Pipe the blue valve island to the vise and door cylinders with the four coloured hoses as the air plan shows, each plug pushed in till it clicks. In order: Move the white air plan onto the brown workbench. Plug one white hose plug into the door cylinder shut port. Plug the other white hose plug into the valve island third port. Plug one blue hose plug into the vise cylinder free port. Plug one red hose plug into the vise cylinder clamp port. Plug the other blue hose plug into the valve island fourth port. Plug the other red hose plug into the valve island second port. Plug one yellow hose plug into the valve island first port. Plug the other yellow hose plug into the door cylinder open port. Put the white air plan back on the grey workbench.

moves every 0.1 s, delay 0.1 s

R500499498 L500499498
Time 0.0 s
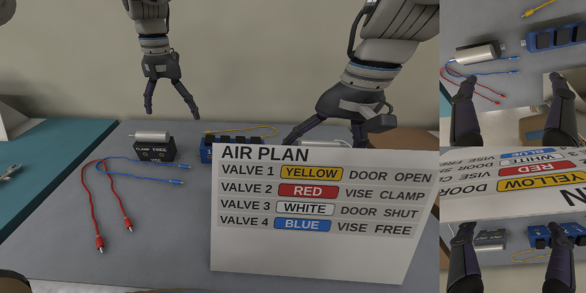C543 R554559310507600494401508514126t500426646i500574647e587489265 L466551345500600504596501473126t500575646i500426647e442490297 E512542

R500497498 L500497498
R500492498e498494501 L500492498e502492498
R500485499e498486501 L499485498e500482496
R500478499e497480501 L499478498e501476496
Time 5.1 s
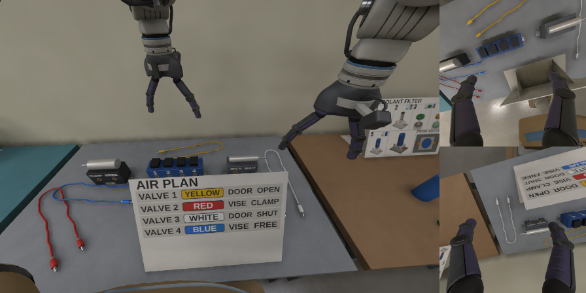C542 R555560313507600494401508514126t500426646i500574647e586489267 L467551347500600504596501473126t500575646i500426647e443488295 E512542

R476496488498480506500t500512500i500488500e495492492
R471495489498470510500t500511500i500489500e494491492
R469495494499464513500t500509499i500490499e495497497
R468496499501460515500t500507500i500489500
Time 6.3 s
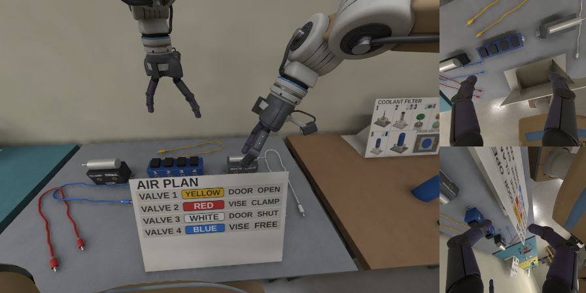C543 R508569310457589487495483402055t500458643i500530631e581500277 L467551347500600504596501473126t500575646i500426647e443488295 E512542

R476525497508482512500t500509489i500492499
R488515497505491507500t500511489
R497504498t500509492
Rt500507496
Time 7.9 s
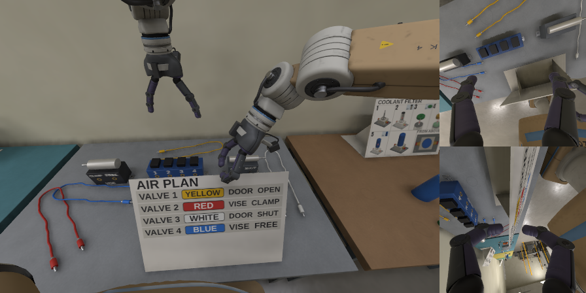C543 R499579308451586486508489401030t500476630i500523630e578508282 L467551347500600504596501473126t500575646i500426647e443488295 E512542

R486516494
R487520493e490509506
R489518493
R493512495
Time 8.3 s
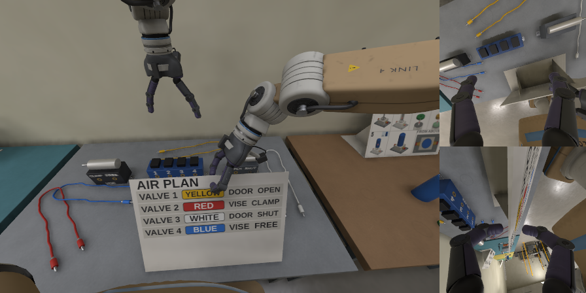C543 R494587306451586487508489401030t500477630i500523630e575511284 L467552347500600504596501473126t500575646i500426647e443488295 E512542

R496507496
hold
hold
hold
R501498499
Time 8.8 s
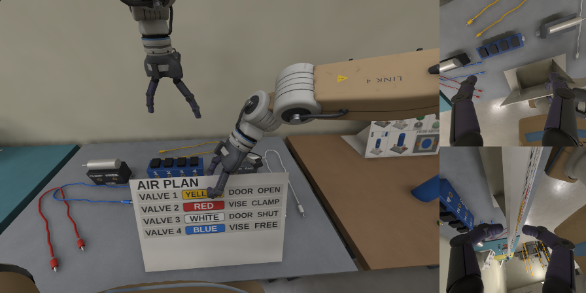C543 R493588306451586487507489401030t500477630i500523630e574512285 L467551347500600504596501473126t500575646i500426647e443488295 E512542

hold
R501498499
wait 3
Rt500505499i500495500
hold
Rt500504500i500495500
Rt500502500i500495500
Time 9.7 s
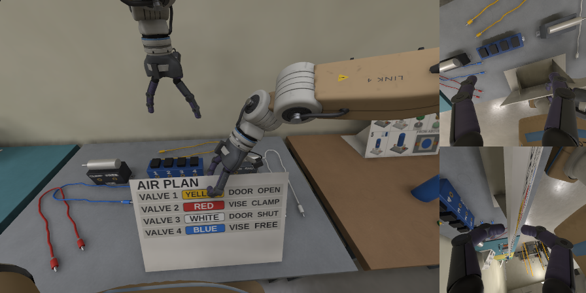C543 R493588306451586487507489401022t500481630i500519630e574512285 L467551347500600504596501473126t500575646i500426647e443488295 E512542

Rt500502500i500495500
Rt500503500i500495500
Rt500503500i500495500
Rt500504500i500495500
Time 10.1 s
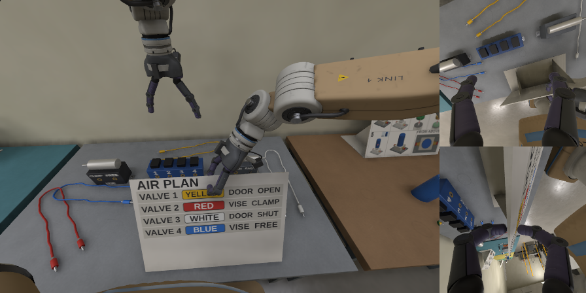C543 R493588306451586487507489401014t500483630i500514630e574512285 L467551347500600504596501473126t500575646i500426647e443488295 E512542

Rt500504500i500495500
Rt500504500i500495500
R501499499t500504500i500501500
Rt500504500i500501500
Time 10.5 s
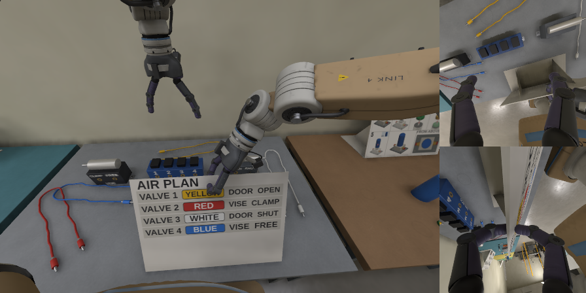C542 R493588306451586487508489401005t500488630i500510631e574512285 L467551347500600504596501473126t500575646i500426647e443488295 E512542

Rt500504500
Rt500504500
Rt500502500
Rt500505496i500489494
Rt500511491i500480486
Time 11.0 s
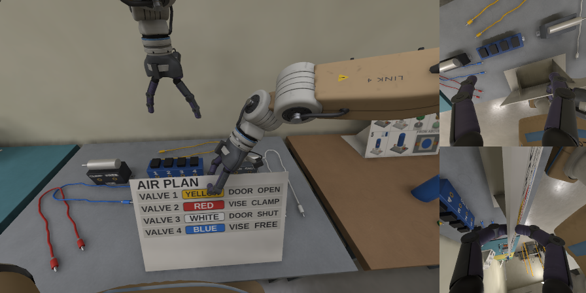C543 R493588306451586487507489401002t500492630i500511631e574512285 L467552347500600504596501473126t500575646i500426647e443488295 E512542

Rt500515487i500473479
hold
Rt500516488
Ri500474480
hold
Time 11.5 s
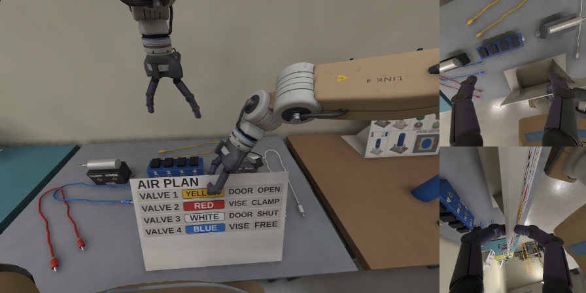C543 R493588306451586486507488401000t500493629i500510630e574513285 L467551347500600504596501473126t500575646i500426647e443488295 E512542

hold
R502493490
R503488480
R503486471
R503485465
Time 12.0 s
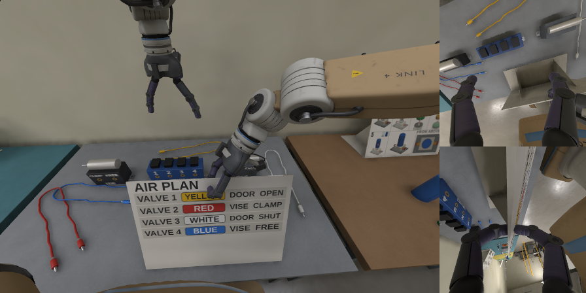C543 R494584299451586487507489401000t500493629i500509630e578509283 L467551347500600504596501473126t500575646i500426647e443488295 E512542

R504486462
R503485464
R502477477
R501469491
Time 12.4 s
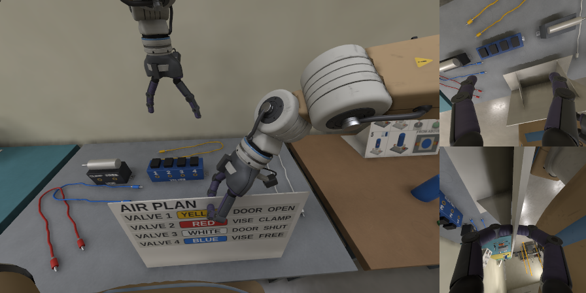C542 R495576285451586487507490401000t500494629i500508630e583504280 L467551347500600504596501473126t500575646i500426647e443488295 E512542

R500471498
R500478499
R500488499
hold
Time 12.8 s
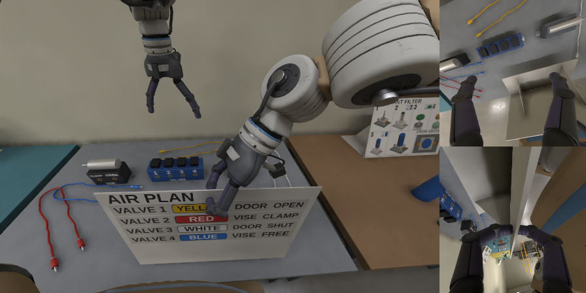C542 R495569285451586487507489401000t500494629i500508630e584501277 L467552347500600504596501473126t500575646i500426647e443488295 E512542

R500498498
hold
hold
hold
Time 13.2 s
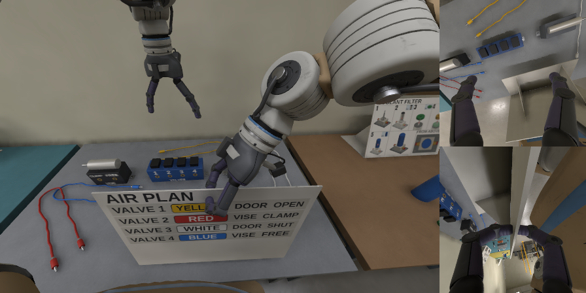C543 R495569285451586487507489401000t500494629i500508630e584501277 L467551347500600504596501473126t500575646i500426647e443488295 E512542

hold
R500499498
hold
hold
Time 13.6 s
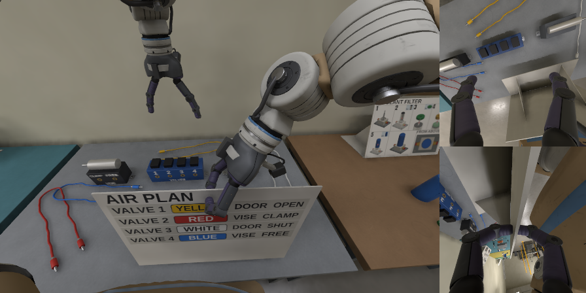C543 R495569285451586487507489401000t500494629i500508630e584501277 L467551347500600504596501473126t500575646i500426647e443488295 E512542

hold
R506487500501505498500e503490491
R515475501501511496500e510482483
R529470503500516494500e520481478
